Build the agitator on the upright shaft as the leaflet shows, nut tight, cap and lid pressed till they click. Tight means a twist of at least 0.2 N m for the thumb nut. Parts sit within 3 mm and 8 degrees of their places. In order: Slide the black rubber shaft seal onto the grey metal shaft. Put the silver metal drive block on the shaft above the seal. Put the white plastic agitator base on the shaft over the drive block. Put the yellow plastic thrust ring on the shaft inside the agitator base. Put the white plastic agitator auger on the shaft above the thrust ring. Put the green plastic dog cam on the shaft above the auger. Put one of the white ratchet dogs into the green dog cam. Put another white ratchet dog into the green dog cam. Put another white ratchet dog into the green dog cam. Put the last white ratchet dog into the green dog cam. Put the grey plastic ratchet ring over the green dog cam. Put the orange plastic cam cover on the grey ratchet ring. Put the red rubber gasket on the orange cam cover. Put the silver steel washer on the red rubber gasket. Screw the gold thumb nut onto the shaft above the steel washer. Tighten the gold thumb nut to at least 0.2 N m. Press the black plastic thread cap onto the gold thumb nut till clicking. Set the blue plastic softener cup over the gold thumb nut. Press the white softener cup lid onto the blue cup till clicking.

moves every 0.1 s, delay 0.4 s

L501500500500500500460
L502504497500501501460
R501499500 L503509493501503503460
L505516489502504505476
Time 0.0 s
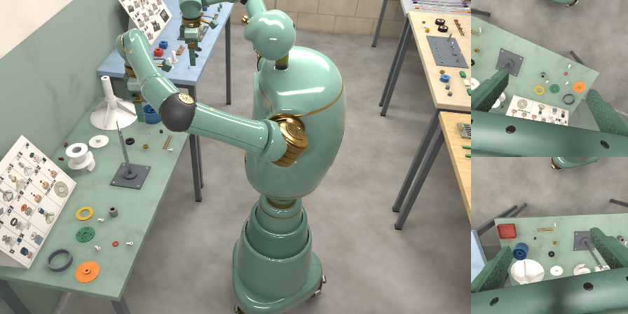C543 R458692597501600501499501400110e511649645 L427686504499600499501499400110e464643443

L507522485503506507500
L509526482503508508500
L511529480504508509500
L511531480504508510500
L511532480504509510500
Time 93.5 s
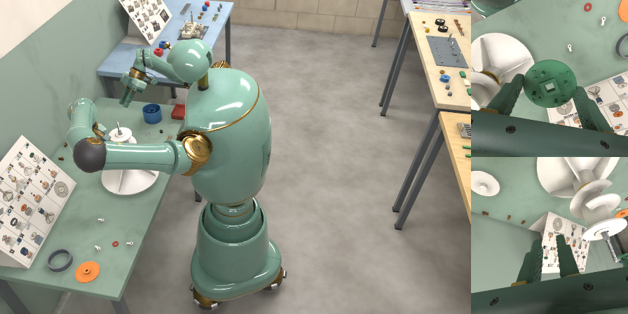C543 R379746593454577455570500428020e444753655 L375745514499600500430499429071e401677450

L508487541
L509493541e501492539
L508498536
L505499529
L503500522
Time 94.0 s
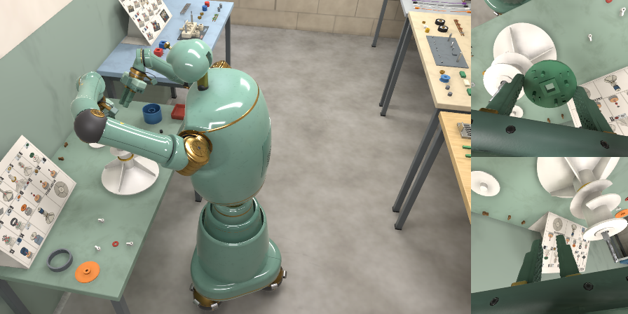C543 R379746593454577456570500428020e444753655 L379735536499600499430499429071e399669470

R501499499 L503501517
L503502513
L502503509
L501504505
L501505503
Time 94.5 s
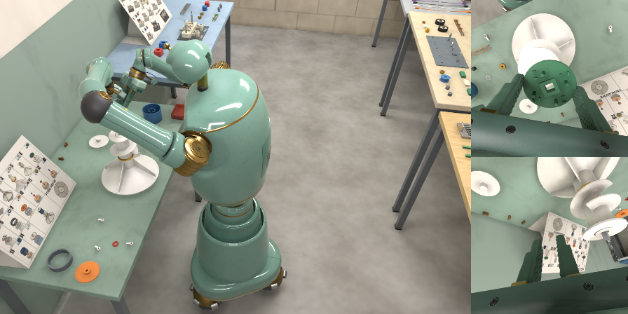C543 R379746593454577455570500428020e443753655 L382734552499600500430499429071e399668483

L501505501
L501504500
hold
hold
hold
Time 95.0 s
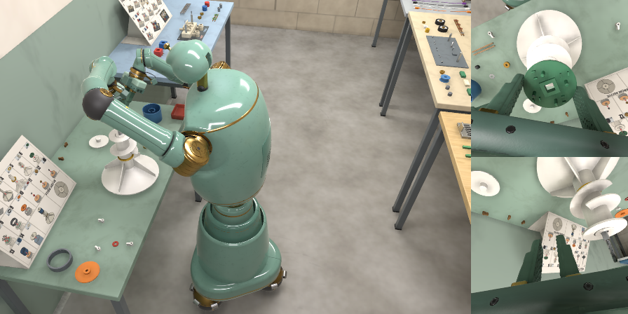C543 R379746593454577455570500428020e443753655 L382737557499600500430499429071e398670488

L501501499
L500502499
L500504499
L500506499
L500508500
L501509500
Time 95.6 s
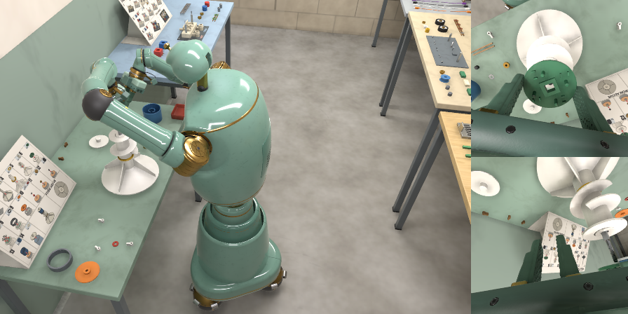C543 R379746593454577455570500428020e443753655 L383738557499600500430499429071e398670488

L501510500
L500511500
L501512500
L501511499
L501509499
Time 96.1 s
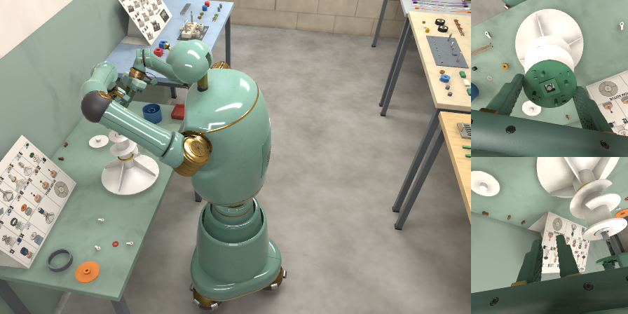C543 R379746593454577455570500428020e443753655 L382742557499600500430499429071e397672488

L501507500
L501506500
L500504500
L500502500
hold
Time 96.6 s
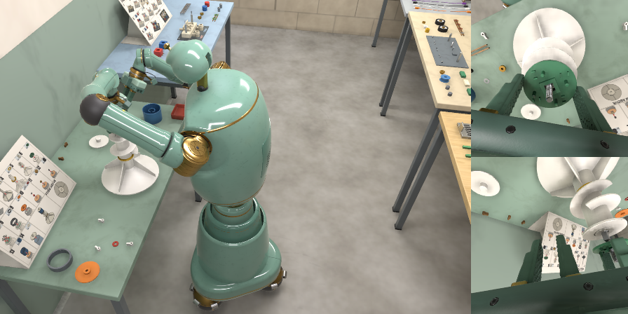C543 R379746593454577455570500428020e443753655 L382748557499600500430499429071e395675488

hold
hold
hold
hold
L500500500
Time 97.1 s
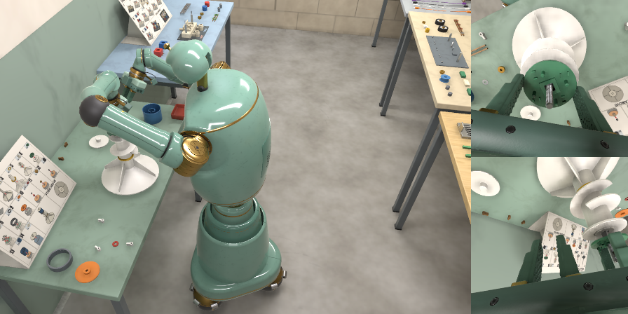C543 R379746593454577455570500428020e443753655 L382750557499600500430499429071e394676488

L500501500
L501502500
hold
L501501500
L501502500
L501502500
L501502500
hold
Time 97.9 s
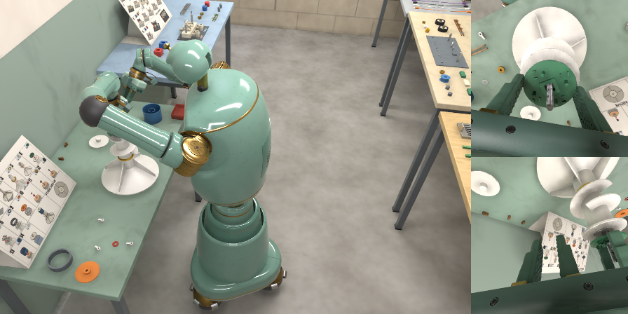C543 R379746593454577455570500428020e443753655 L382751557499600500430499429071e394676488

hold
hold
L500501499
L500503499
L501504499
L501504499
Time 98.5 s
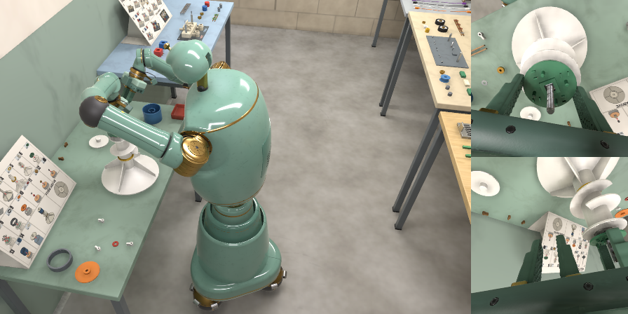C543 R379746593454577455570500428020e443753655 L383752557499600500430499429071e394677489

L501504500
L500503500
L500502500
hold
hold
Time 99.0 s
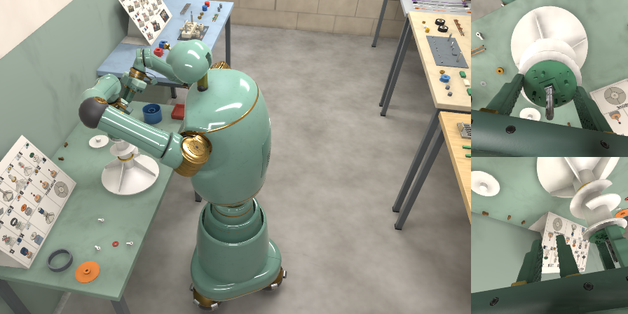C543 R379746593454577455570500428020e443753655 L383754557499600500430499429071e393678489

L501500500
hold
hold
L500500499500500500514
L500500499500500500513
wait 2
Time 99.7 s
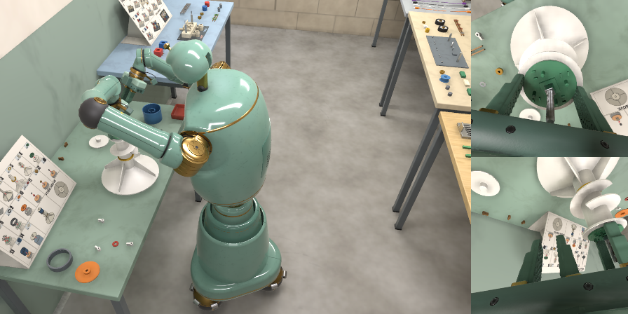C543 R379746593454577455570500428020e443753655 L383755557499600500430499429071e393678489

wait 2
L501491499
L503482498
L505474497e509483496
L505468494
L502467487500498500500
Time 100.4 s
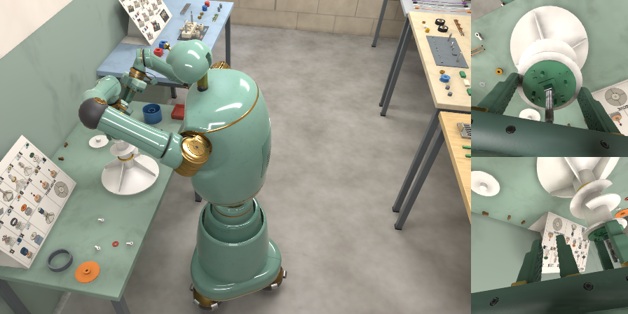C543 R379746593454577455570500428020e443753655 L382754556499600500430499429084e393678488

L498472478500496500500
L492484468500493500500
L487497462499491500500
L487511463499491499500
L488521465500491500500
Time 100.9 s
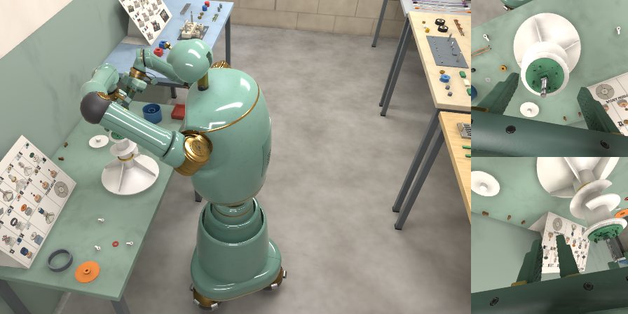C543 R379746593454577455570500428020e444753655 L383738551499600500432499427084e399669481

L490526467500491500500
L490528469499491500500
L490529470499491500500
L490529471500492500500
L489528470500492500500e496524475
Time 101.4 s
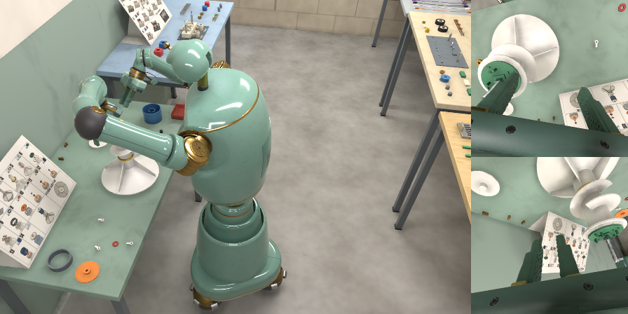C543 R379746593454577455570500428020e444753655 L377743533499600500444500417084e399671467

L489528468500492500500
L489529468500491500500
L490530470499491501500e500523479
L492532474499492501500e499528480
L493535478500492500500
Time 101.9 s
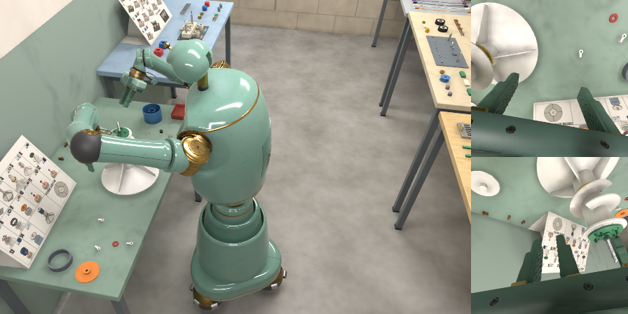C543 R379746593454577455570500428020e444753655 L371761514500600500460500408084e397683451

L493538482500492500500
L493539485500492501500e498529491
L494538486500492501500e498531492
L493535487500493501500e498524496
L495531490500495500500
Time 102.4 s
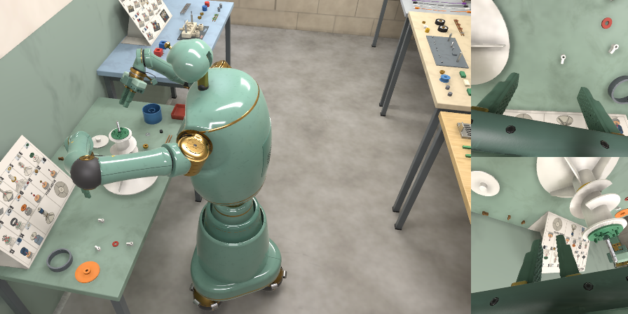C543 R379746592454577455570500428020e444753655 L366780501500600499475499403084e396697442

L497526494500497500500
L499520498
L501516499
L501513500
L500511500
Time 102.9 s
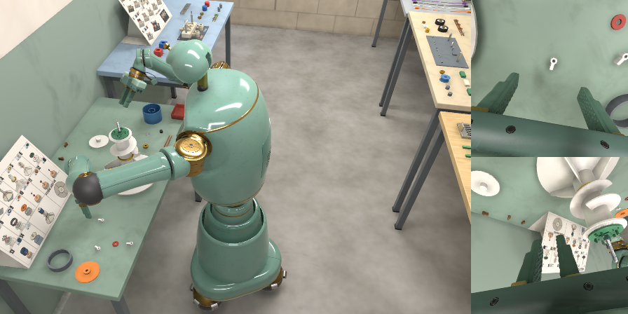C543 R379746592454577455570500428020e443753655 L363798495500600499486499401084e395708440

L501508500
L501506500
hold
hold
hold
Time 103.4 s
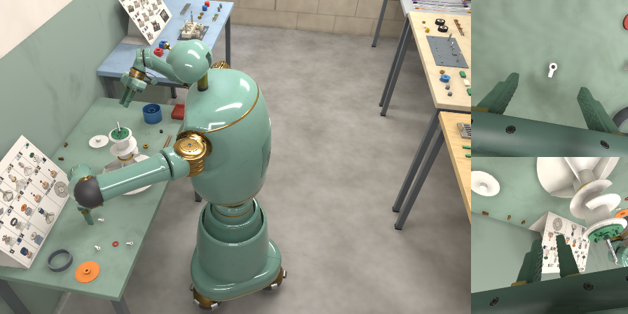C543 R379746593454577455570500428020e443753655 L363807495500600499486499401084e394714442

L500501500500500500495
L500503499500501500500
L501505499500502500495
L501506499
L501508500500502501495
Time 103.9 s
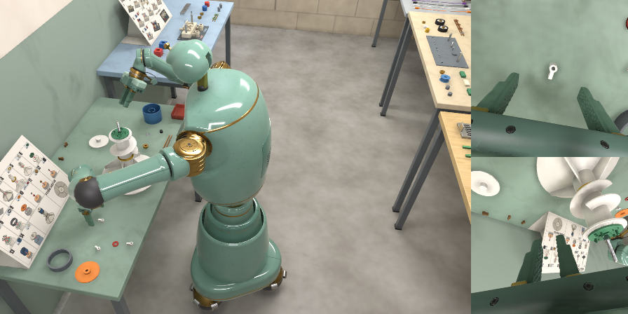C543 R379746593454577455570500428020e443753655 L363808495500600499486499401079e394715442

L502509500500503500500
L502508499500502500495
L501506500
L500505500500501500495
L500504500
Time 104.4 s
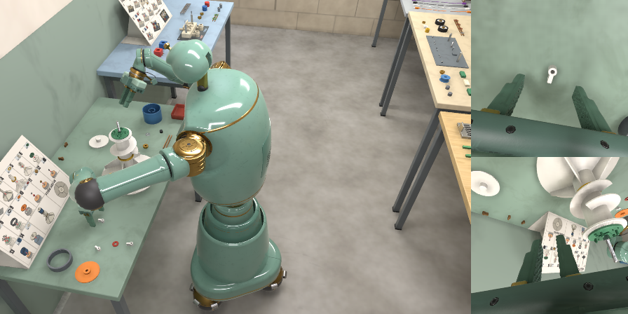C543 R379746593454577455570500428020e443753655 L363812494499600499483499401069e393717442

L501503500501501500495
hold
L501500500500501500495
L500500500
L500500500500500500495
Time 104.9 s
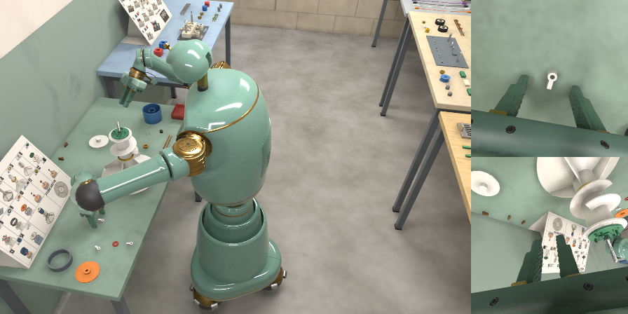C543 R379746593454577455570500428020e443753655 L363815494499600499480499402054e393719443

hold
L501499499500500500495
hold
L500500500500500500495
hold
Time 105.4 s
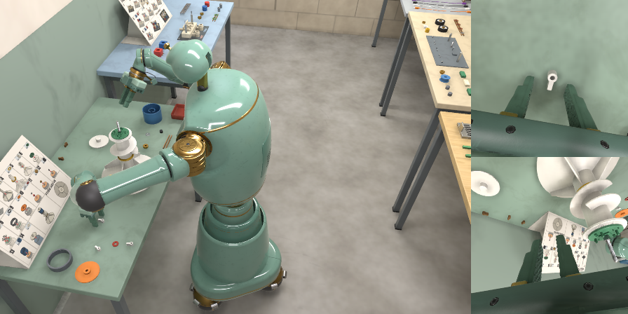C543 R379746593454577455570500428020e443753655 L363815494499600500480499402044e393720443

L501499500500500500495
L501499500
L500500500500500501495
L500500500
L501499500500500500495
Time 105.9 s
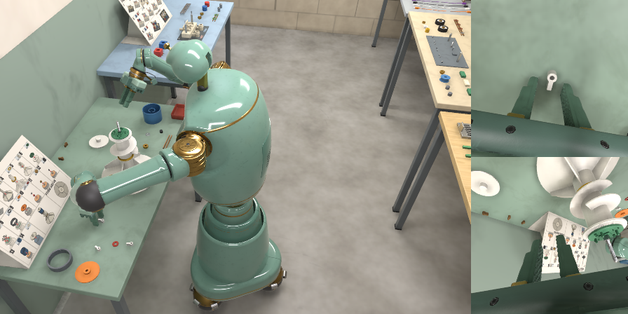C543 R379746593454577455570500428020e443753655 L363815494500600500480499402029e393720443

hold
L500499500500500500495
hold
L500500500500500500495
hold
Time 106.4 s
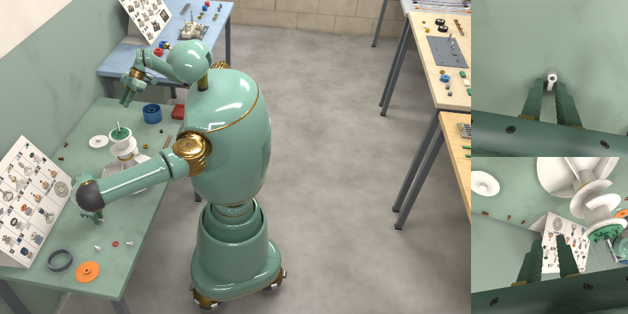C543 R379746593454577455570500428020e443753655 L363815494499600500480499402019e393719443

L501500500500500500497
hold
hold
hold
L501492500
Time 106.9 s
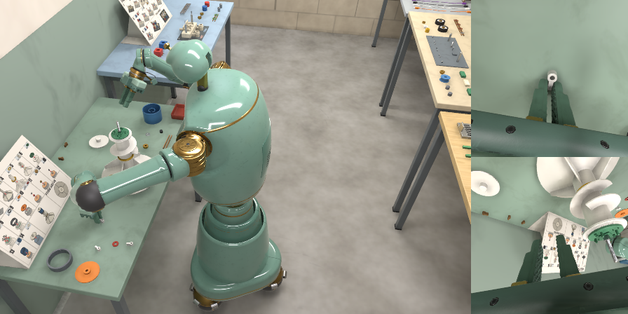C543 R379746593454577455570500428020e443753655 L363815494499600499480499402005e393720443

L501483500
L501473500
L501466501e503479495
L501460502e504475496
L501457505
L502457511500501500500
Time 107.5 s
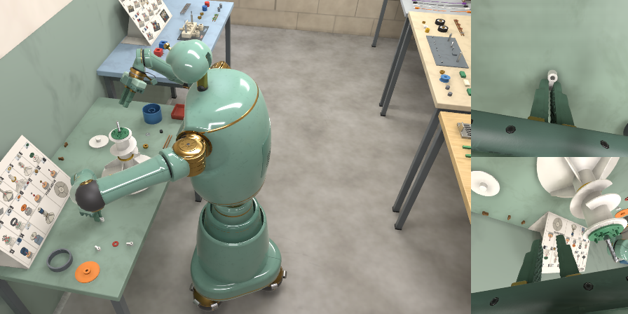C543 R379746593454577455570500428020e443753655 L363812494499600500480499402005e394718442

L504460517499503499500
L505459519499503499500
L505457519500503500500
L506458519500503500500
L506460519500503499500
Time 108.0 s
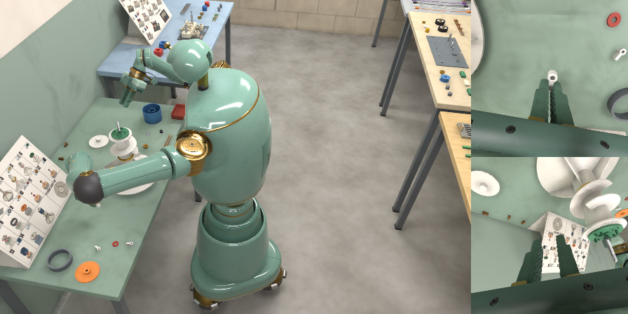C543 R379746592454577455570500428020e444753655 L364788498499600500479499402005e396703440

L506460519500503499500
L505460518500502500500
L506461521500502500500
L507464525500502500500
L507469530
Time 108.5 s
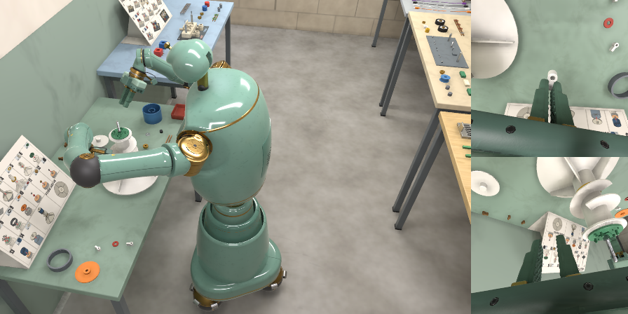C543 R379746593454577455570500428020e444753655 L367765508499600499473499404005e396690446

L508473534
L508475535
L509475535
L510478538
L510482541
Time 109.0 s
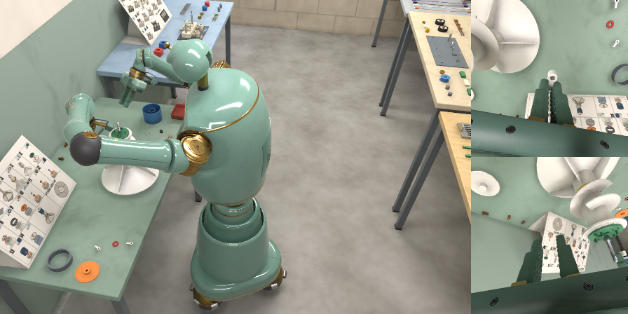C543 R379746593454577455570500428020e444753655 L370747520499600499470499405005e397680454

L510490543e502491540
L510497543e502495540
L510500543
L509502540
L505511528
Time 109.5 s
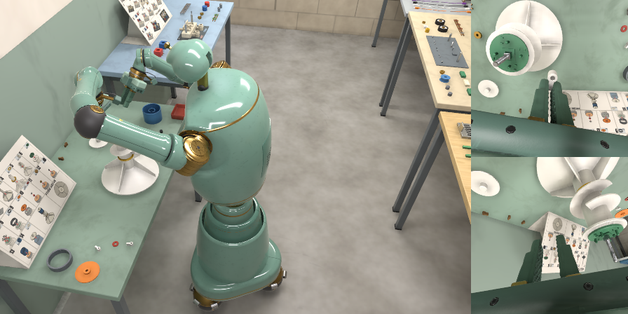C543 R379746593454577456570500428020e444753655 L375735544499600499470499405005e397671478

L502520513
L500522504
L500518500
L501514500
L501511499
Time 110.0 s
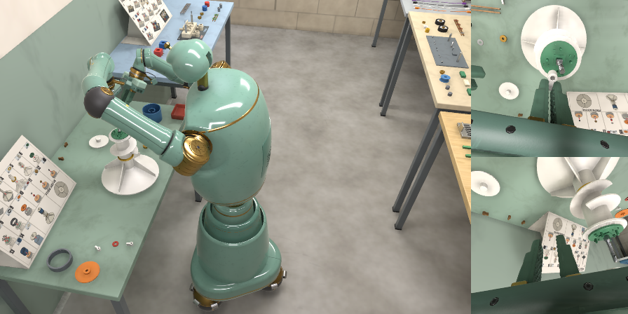C543 R379746593454577455570500428020e444753655 L379736563499600499470499405005e397672493

L501509499
L501507500
L501505500
L501504500
hold
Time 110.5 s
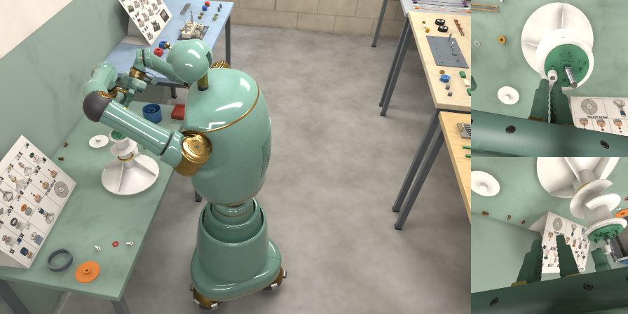C543 R379746593454577455570500428020e444753655 L379746564499600499470499405005e395677495

hold
hold
L501501500
L501502499
L501502499
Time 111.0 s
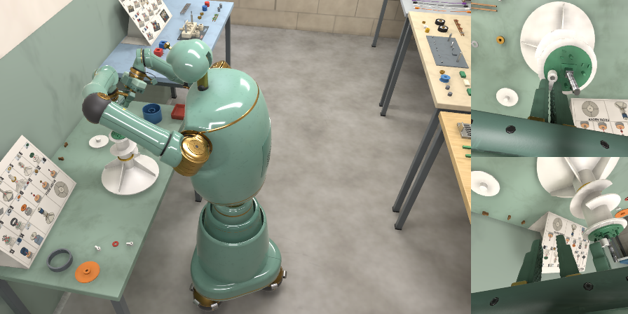C543 R379746593454577455570500428020e444753655 L380749564499600499470499405005e394678495

L500502499
L500501500
hold
hold
hold
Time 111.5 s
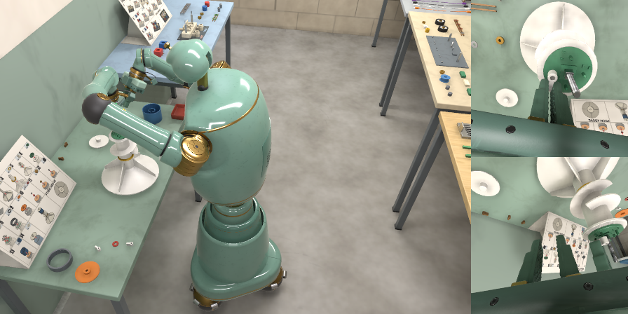C543 R379746593454577455570500428020e444753655 L380750564499600499470499405005e394679495

L501500499
L501501499
L501501500
L501501500
L500502500
L500503500
L500502500
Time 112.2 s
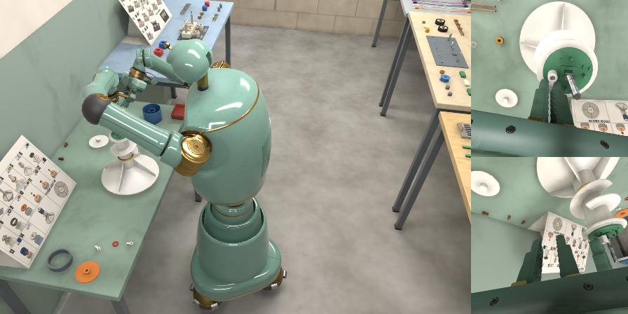C543 R379746593454577455570500428020e444753655 L380751564499600499470499405005e394679494

L501502500
L501502500
L500502500
hold
L501501500
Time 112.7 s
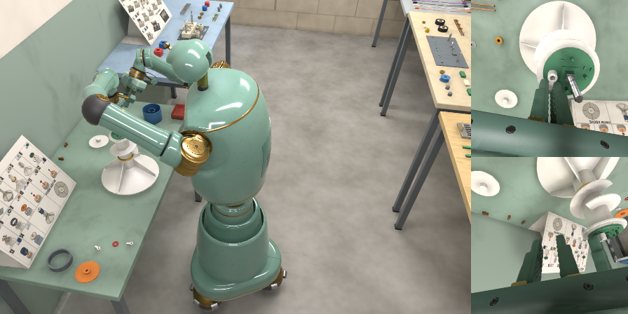C543 R379746593454577455570500428020e444753655 L380752564499600499470499405005e393680495

hold
hold
hold
L501500500500500500515
L501500500500500500507
hold
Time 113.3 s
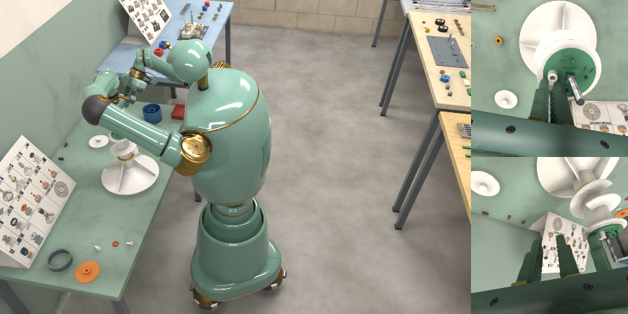C543 R379746593454577455570500428020e444753655 L380753564499600499470499405005e393680495

hold
L500495500
L500488500
L500478500
L501469500
L501466495
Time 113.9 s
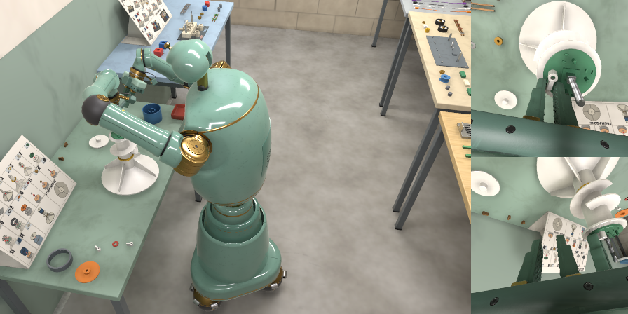C543 R379746593454577455570500428020e444753655 L380753564499600499470499405012e393680495

L499468487
L498477476500501500500
L498490465e503491467
L498498457500502499500e502495461
L497500455
